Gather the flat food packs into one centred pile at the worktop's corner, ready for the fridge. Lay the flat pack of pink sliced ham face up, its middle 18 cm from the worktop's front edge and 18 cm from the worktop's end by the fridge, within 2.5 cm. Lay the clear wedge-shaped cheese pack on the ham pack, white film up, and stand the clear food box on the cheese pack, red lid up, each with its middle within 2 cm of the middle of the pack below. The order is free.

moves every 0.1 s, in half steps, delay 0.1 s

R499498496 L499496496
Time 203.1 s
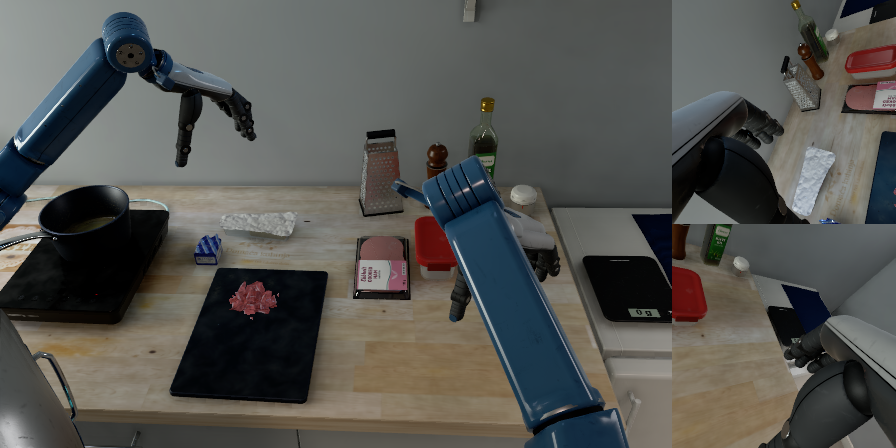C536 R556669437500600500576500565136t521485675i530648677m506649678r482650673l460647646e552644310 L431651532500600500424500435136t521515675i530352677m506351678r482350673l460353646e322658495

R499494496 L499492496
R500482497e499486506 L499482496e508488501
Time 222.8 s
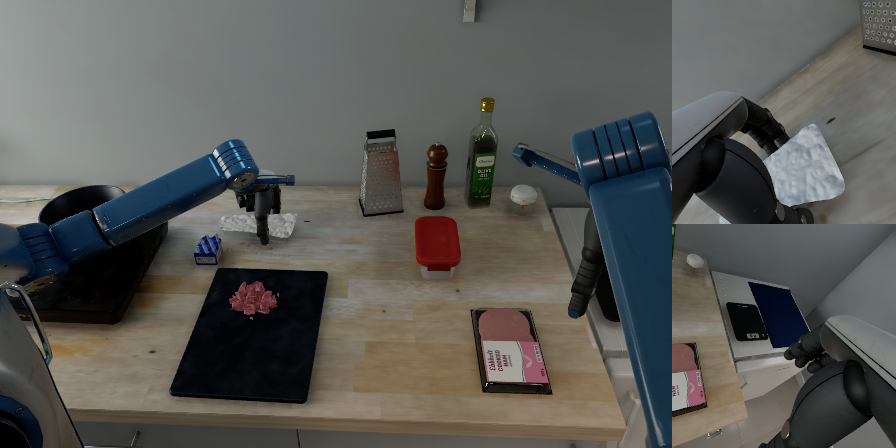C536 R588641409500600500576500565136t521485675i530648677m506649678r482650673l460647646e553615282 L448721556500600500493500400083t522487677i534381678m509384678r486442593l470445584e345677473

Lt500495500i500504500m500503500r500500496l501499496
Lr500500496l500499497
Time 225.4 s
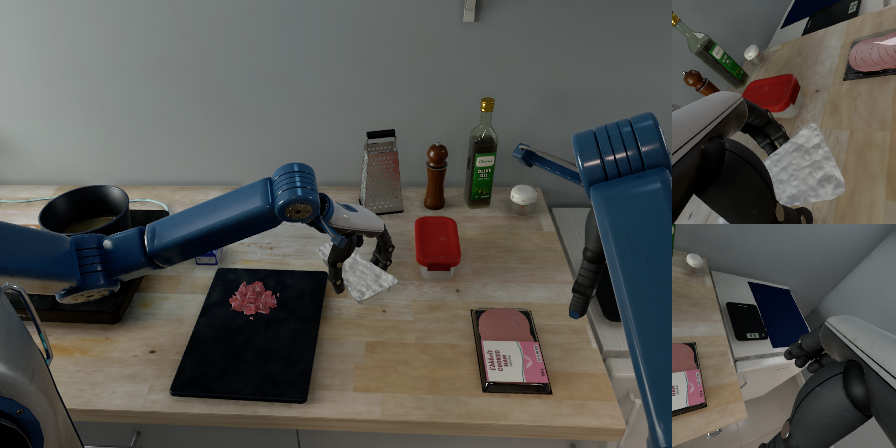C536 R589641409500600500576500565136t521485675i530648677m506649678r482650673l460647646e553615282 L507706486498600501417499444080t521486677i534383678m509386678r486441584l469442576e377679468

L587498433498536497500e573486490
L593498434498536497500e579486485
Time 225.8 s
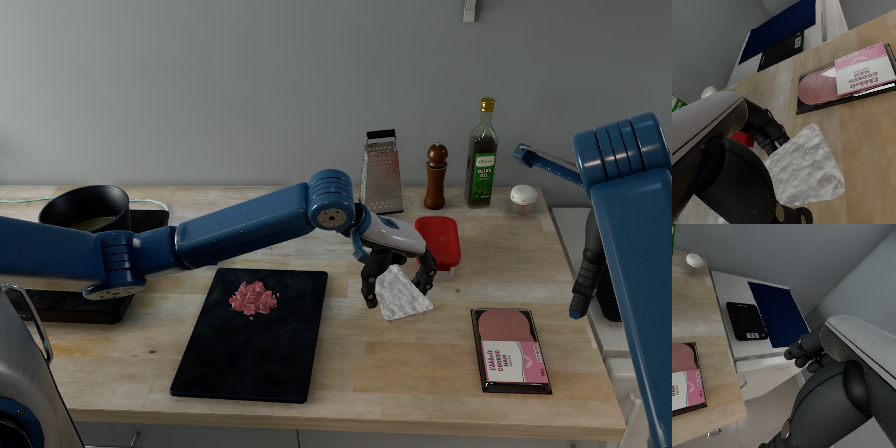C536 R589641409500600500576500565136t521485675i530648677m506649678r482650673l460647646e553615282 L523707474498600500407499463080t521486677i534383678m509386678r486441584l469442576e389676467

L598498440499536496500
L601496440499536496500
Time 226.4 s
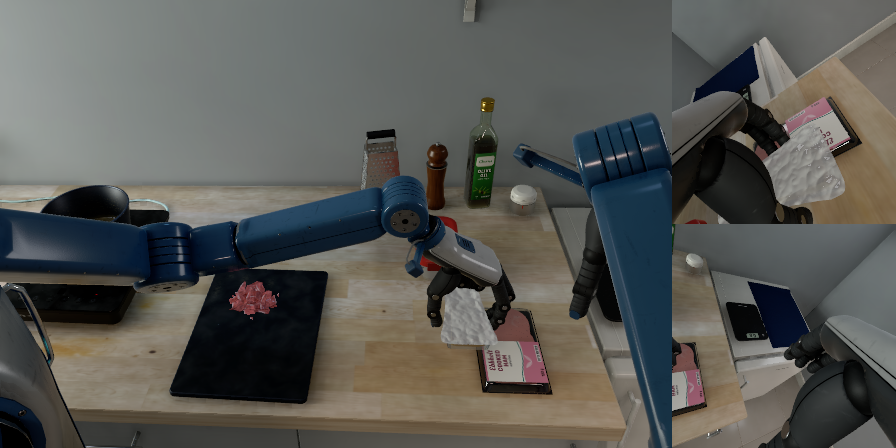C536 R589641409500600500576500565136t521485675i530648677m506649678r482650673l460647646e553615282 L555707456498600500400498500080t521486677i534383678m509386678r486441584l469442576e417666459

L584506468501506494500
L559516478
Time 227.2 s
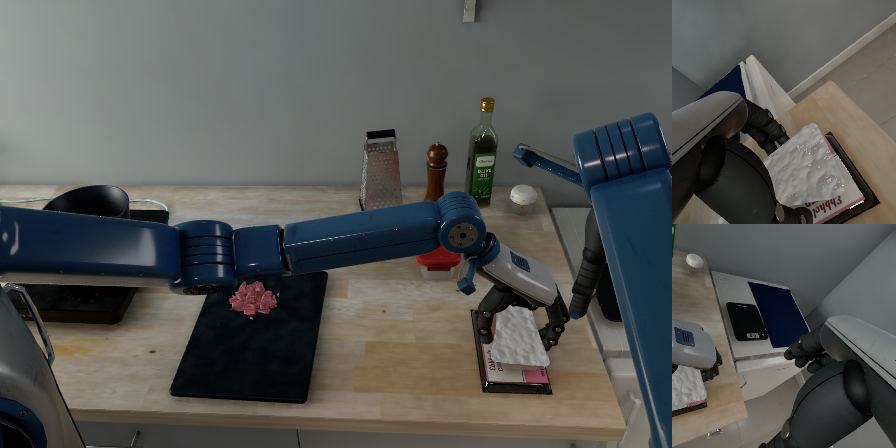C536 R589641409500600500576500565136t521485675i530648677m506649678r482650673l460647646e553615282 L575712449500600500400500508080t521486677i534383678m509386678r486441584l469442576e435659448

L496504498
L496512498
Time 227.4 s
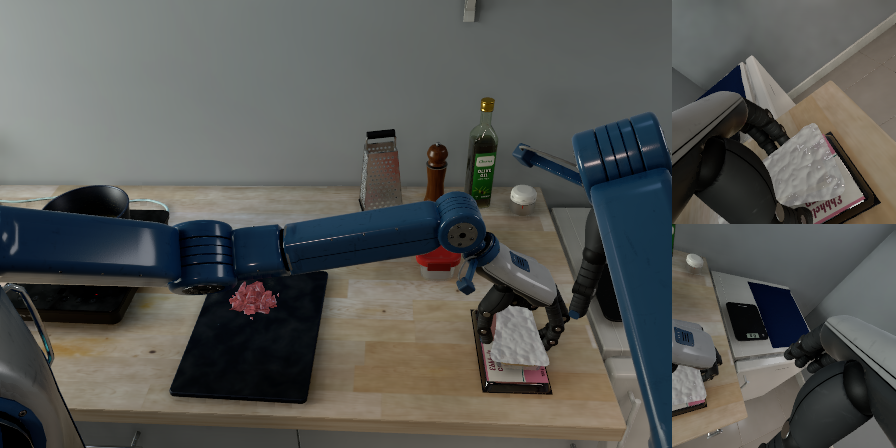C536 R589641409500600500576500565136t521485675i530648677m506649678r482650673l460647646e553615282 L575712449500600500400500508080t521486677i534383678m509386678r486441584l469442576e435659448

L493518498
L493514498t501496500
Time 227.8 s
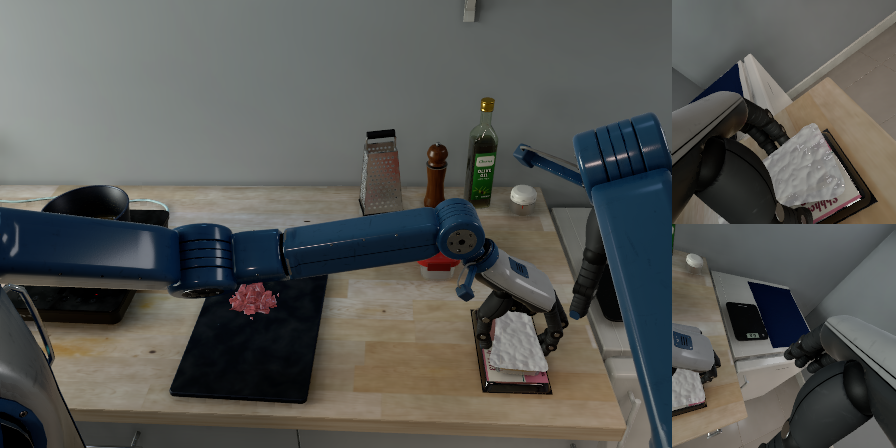C536 R589641409500600500576500565136t521485675i530648677m506649678r482650673l460647646e553615282 L574716448500600500400500508080t521486677i534383678m509386678r486441584l469442576e434660447

L497494500
L497490500t500501500i500499500m500498500
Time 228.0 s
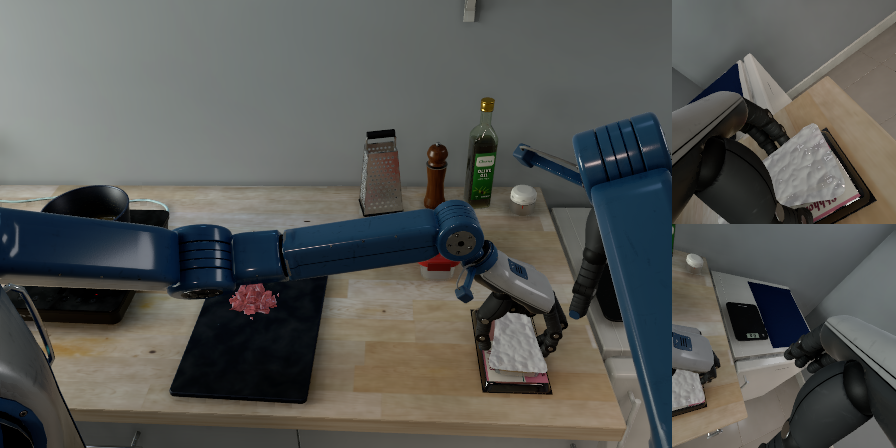C536 R589641409500600500576500565136t521485675i530648677m506649678r482650673l460647646e553615283 L574716448500600500400500508081t521487677i534382678m509386678r486441584l469442576e434660447

L497476500t500501500i500499500
L494458502t500501500i500498500m500498500
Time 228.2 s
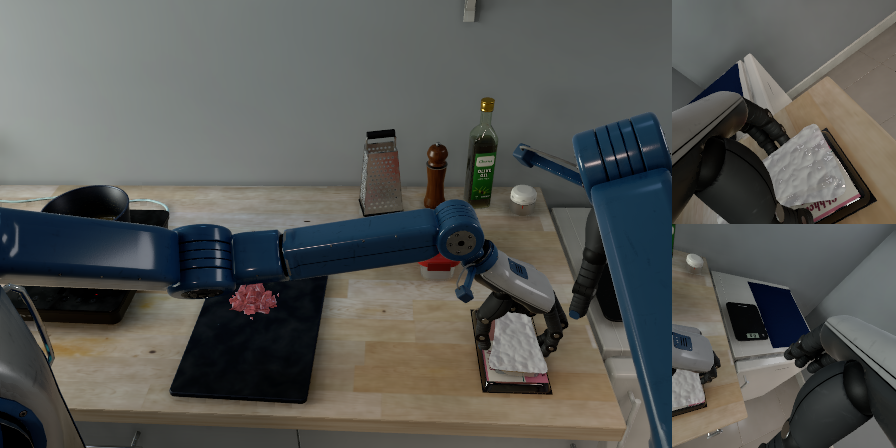C536 R589641409500600500576500565136t521485675i530648677m506649678r482650673l460647646e553615282 L574715448500600500400500508084t521488677i534381678m509384678r486441584l469442576e434660447

L493432510t500505500i500495500m500494500r500500501l500500501
L488412524502500499500t500507500i500492500m500488500r500502504l501502503
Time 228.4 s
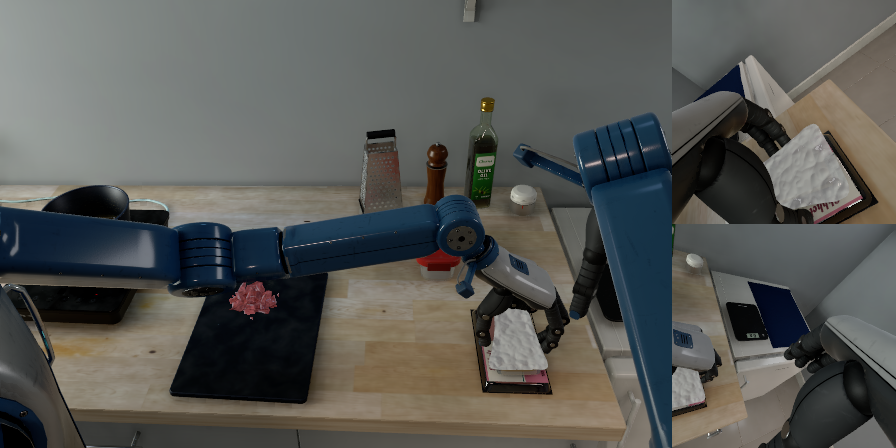C536 R589641409500600500576500565136t521485675i530648677m506649678r482650673l460647646e553615282 L574710449500600500400500508085t521488677i534380678m509383678r486441584l469442576e434659449

L479410549t500510500i500490500m500487500r500501506l501502504
L468424573503500500500t500510500i500490500m500488500r500501506l501502504e494458545
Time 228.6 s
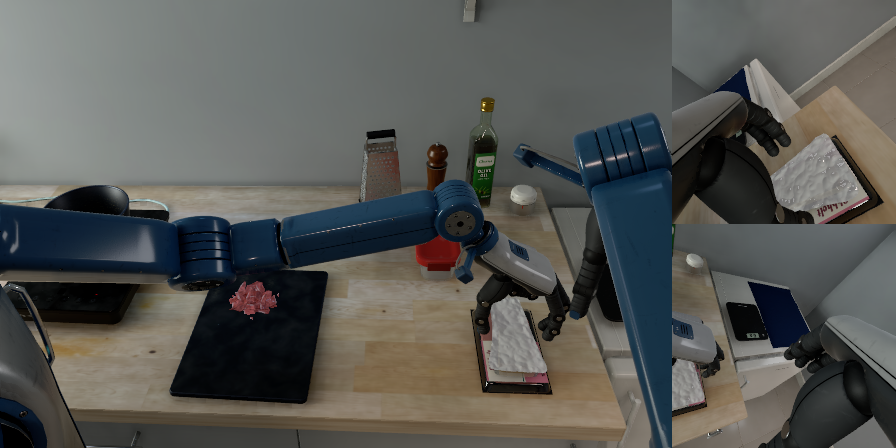C536 R589641409500600500576500565136t521485675i530648677m506649678r482650673l460647646e553615282 L574704450501600501400501508094t521492677i534376678m509378678r486442586l469443577e434657451

L463450594504500502500t500511500i500490500m500490500r500499505l501501503
L466468607504500502500t500510500i500491500m500491500r500500503l500500503
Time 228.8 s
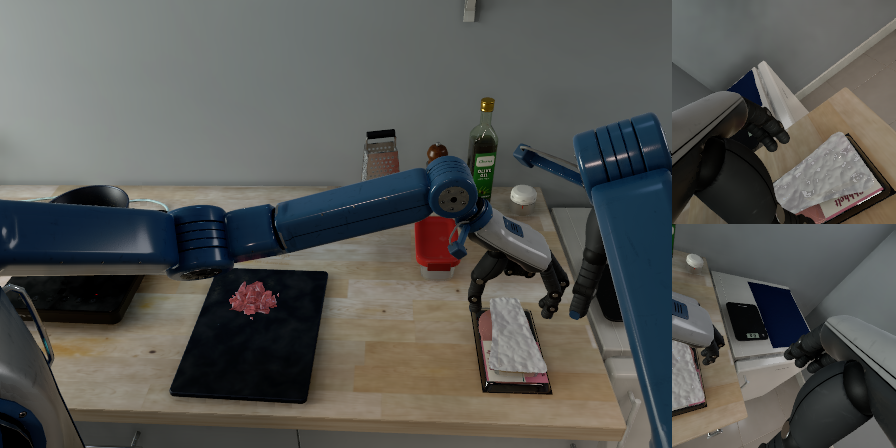C536 R589641409500600500576500565136t521485675i530648677m506649678r482650673l460647646e553615282 L570694459501600503400501508111t521500677i534368678m509367678r486443591l470445581e430653458

L463486609504500502500t500505500m500494500r500500502
L460490606l500500502
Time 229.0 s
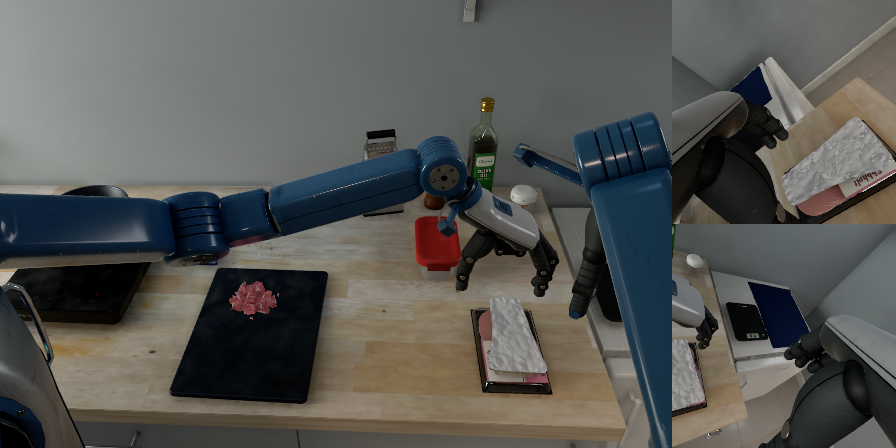C536 R589641409500600500576500565136t521485675i530648677m506649678r482650673l460647646e553615282 L568693468501600504400500508122t521506677i534363678m509363678r486443592l470445582e429651460

L458496606504500499500
L455502605504500499500
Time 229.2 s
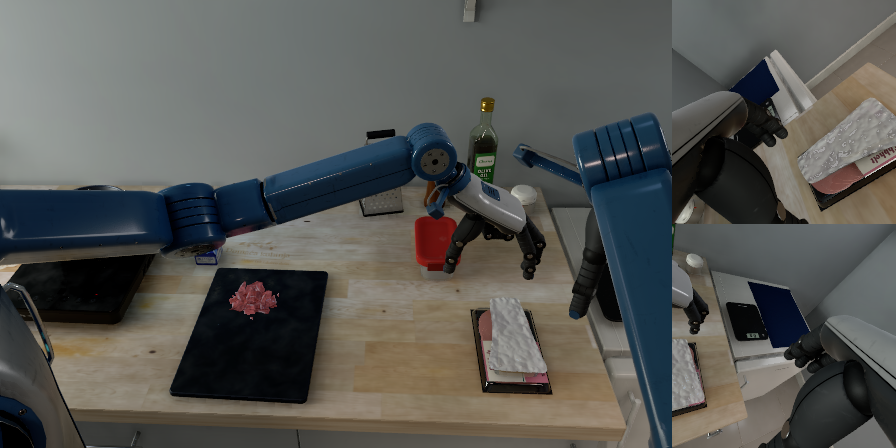C536 R589641409500600500576500565136t521485675i530648677m506649678r482650673l460647646e553615282 L564692479500600505400500508126t521507677i534360678m509360678r486443593l470445583e427650464

L453504607504500499500
L456502607504500499500
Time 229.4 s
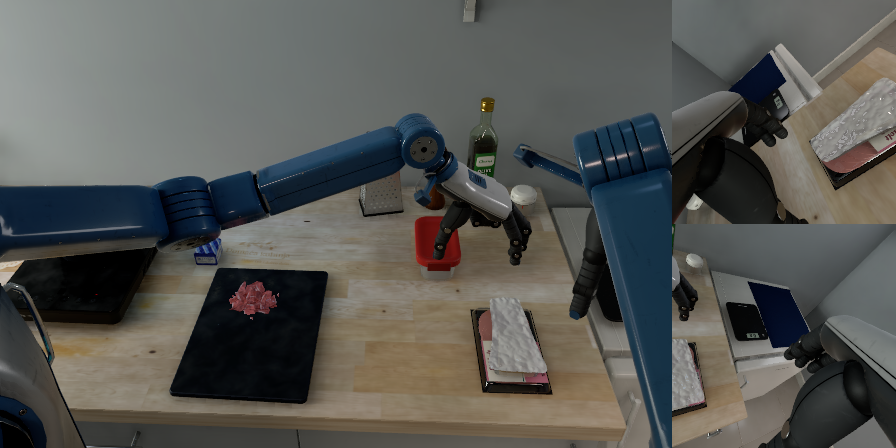C536 R589641409500600500576500565136t521485675i530648677m506649678r482650673l460647646e553615282 L560692489501600506400500508126t521507677i534360678m509360678r486443593l470445584e424649467

L460502606504500499500
L462504605506500501500
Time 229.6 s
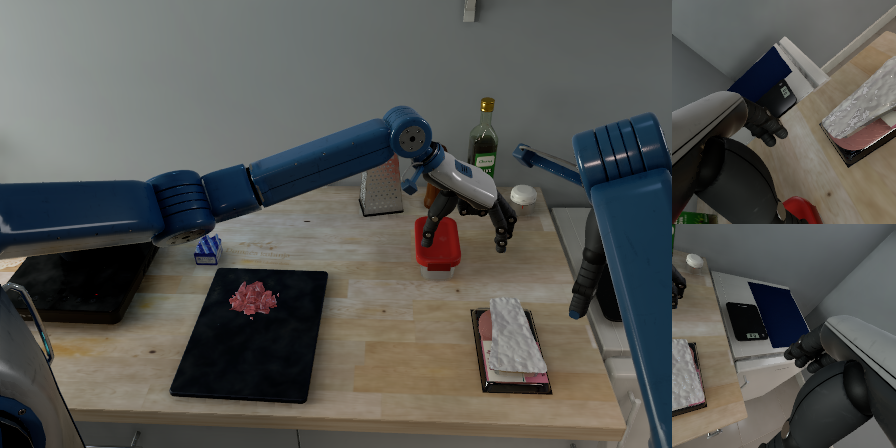C536 R589641409500600500576500565136t521485675i530648677m506649678r482650673l460647646e553615282 L555693503501600508400500508126t521507677i534360678m509360678r486443593l470445584e421646472

L463514596
L466524584504498499500
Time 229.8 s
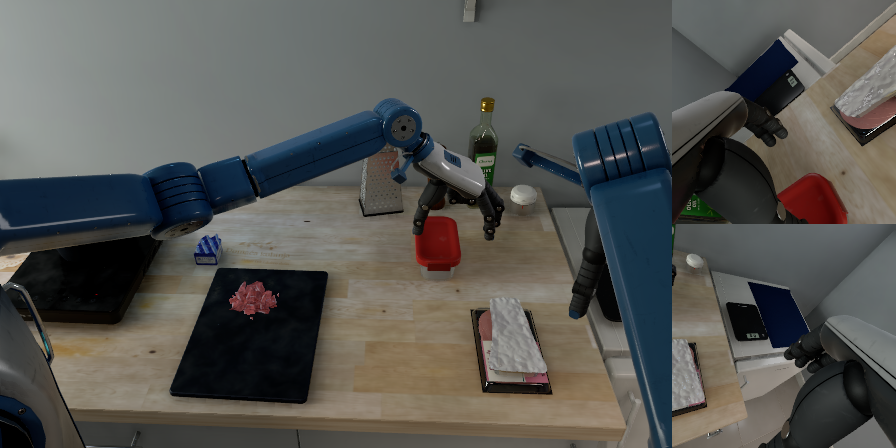C536 R589641409500600500576500565136t521485675i530648677m506649678r482650673l460647646e553615282 L553693511501600509400500509126t521507677i534360678m509360678r486443593l470445584e420645473

L475532559
L486532534
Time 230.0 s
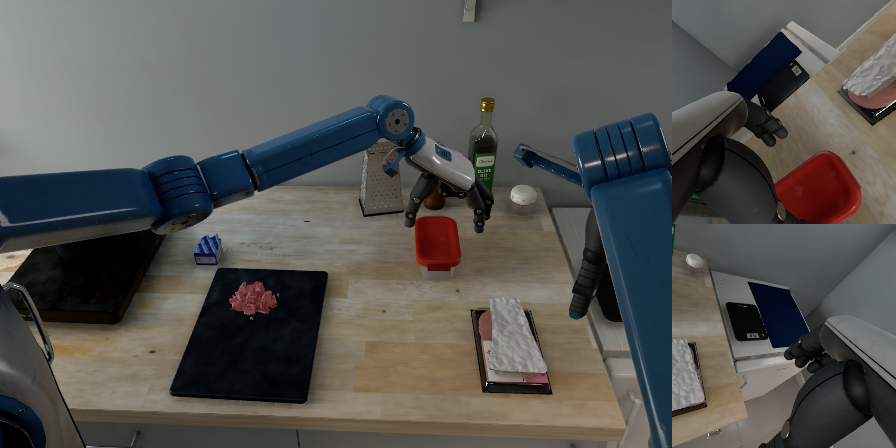C536 R589641409500600500576500565136t521485675i530648677m506649678r482650673l460647646e553615282 L549697522501600510400500508126t521507677i534360678m509360678r486443593l470445584e420643474

L493520513
hold
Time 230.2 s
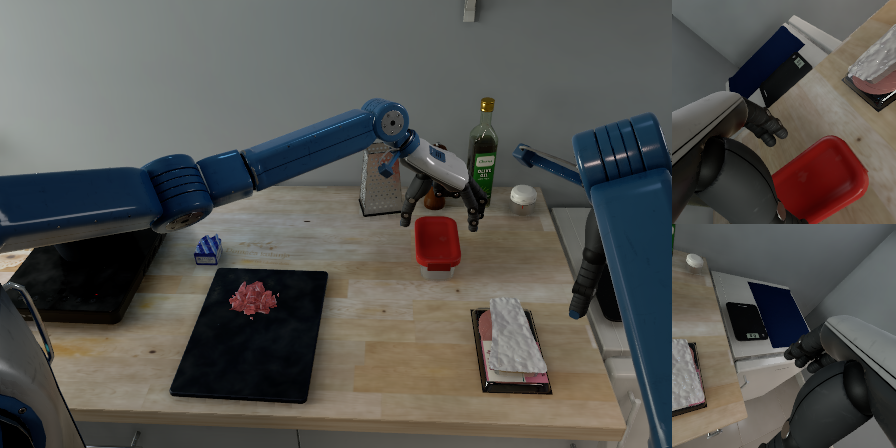C536 R589641409500600500576500565136t521485675i530648677m506649678r482650673l460647646e553615282 L548700525501600510400500508126t521507677i534360678m509360678r486443593l470445584e421643474

L496496498
hold
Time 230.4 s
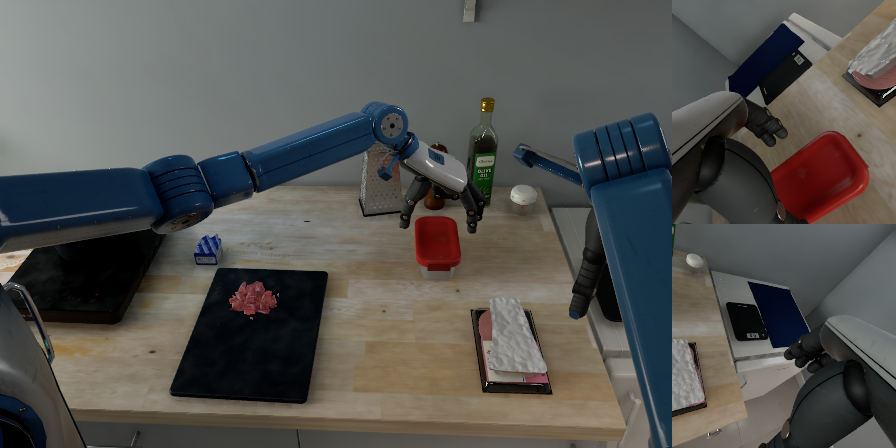C536 R589641409500600500576500565136t521485675i530648677m506649678r482650673l460647646e553615282 L548701525501599510400500508126t521507677i534360678m509360678r486443593l470445584e420643474

hold
hold
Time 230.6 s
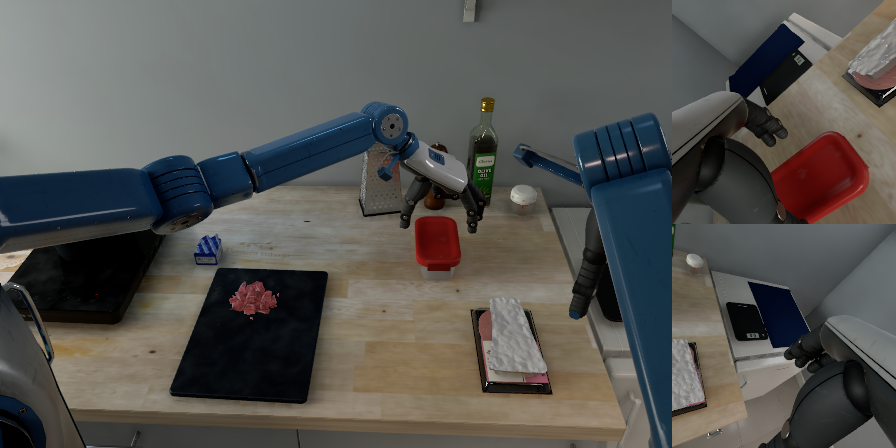C536 R589641409500600500576500565136t521485675i530648677m506649678r482650673l460647646e553615282 L548701525501599511400500508126t521507677i534360678m509360678r486443593l470445584e420643474

hold
L494498499
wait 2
L492508496
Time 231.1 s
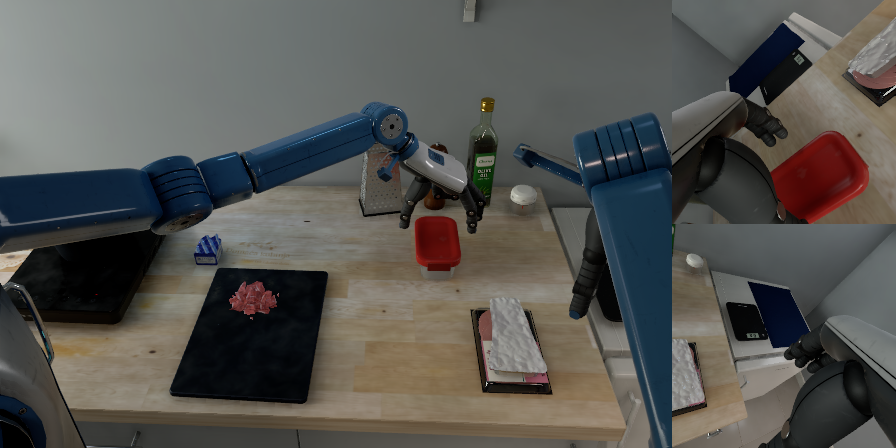C536 R589641409500600500576500565136t521485675i530648677m506649678r482650673l460647646e553615282 L548701525501599511400500508126t521507677i534360678m509360678r486443593l470445584e420643474

L490522493
L487538493500498500500
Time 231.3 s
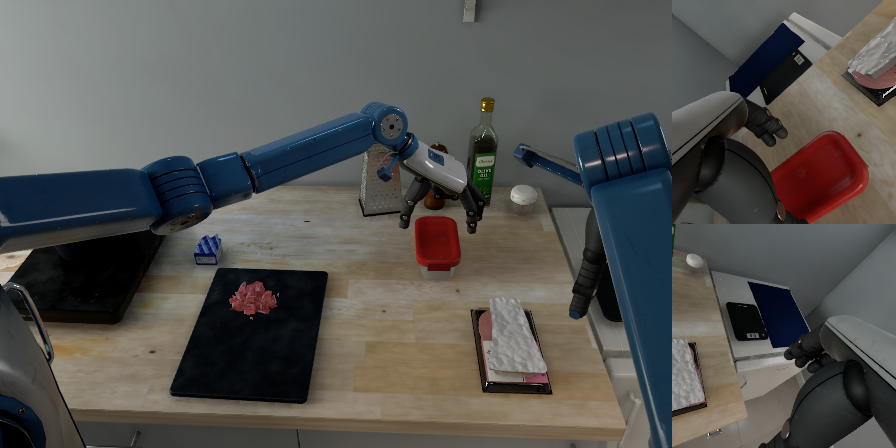C536 R589641409500600500576500565136t521485675i530648677m506649678r482650673l460647646e553615282 L548702525501599511400500508126t521507677i534360678m509360678r486443593l470445584e419645473

L489542496
L492536499
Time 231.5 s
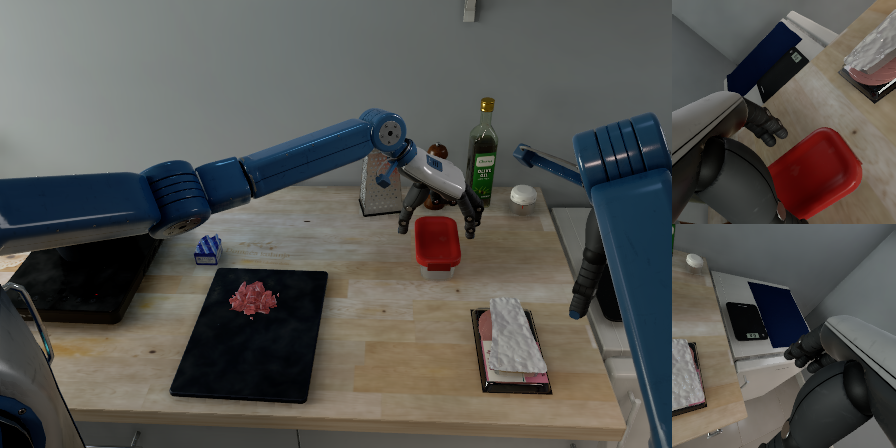C536 R589641409500600500576500565136t521485675i530648677m506649678r482650673l460647646e553615282 L547705525501599511400500507126t521507677i534360678m509360678r486443593l470445584e419646473

L494522499
L496510498
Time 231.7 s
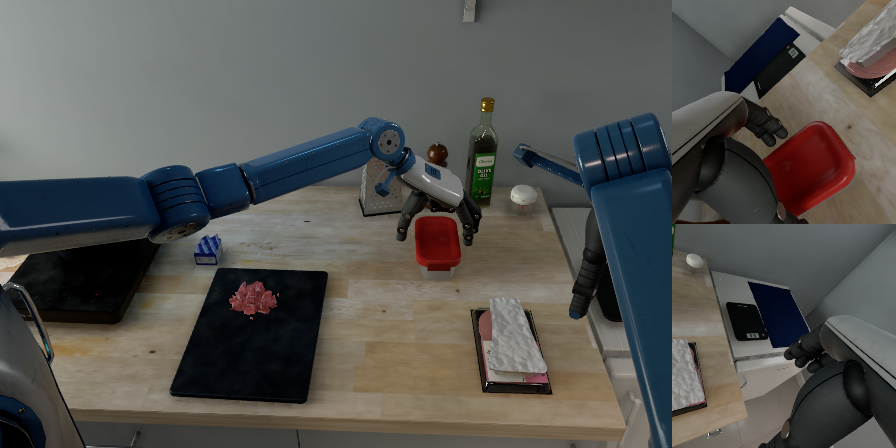C536 R589641409500600500576500565136t521485675i530648677m506649678r482650673l460647646e553615282 L547710525500599511400500507126t521507677i534360678m509360678r486443593l470445584e419648472

hold
L496496498
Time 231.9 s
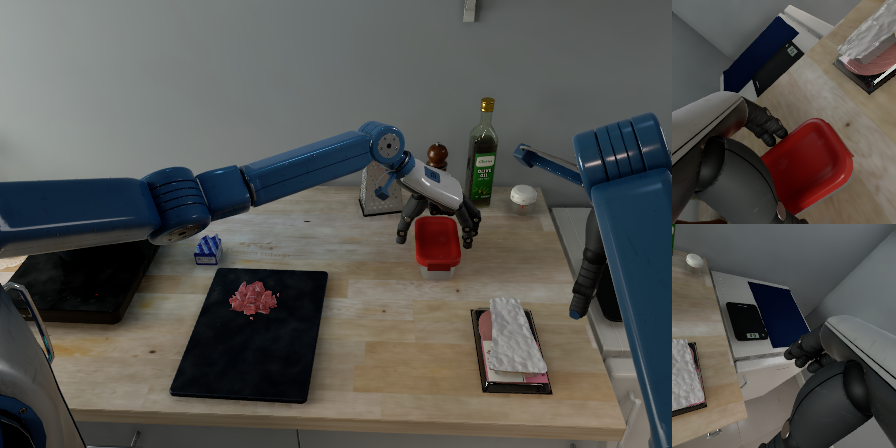C536 R589641409500600500576500565136t521485675i530648677m506649678r482650673l460647646e553615282 L547711525500599511400500507126t521507677i534360678m509360678r486443593l470445584e419648472

hold
hold
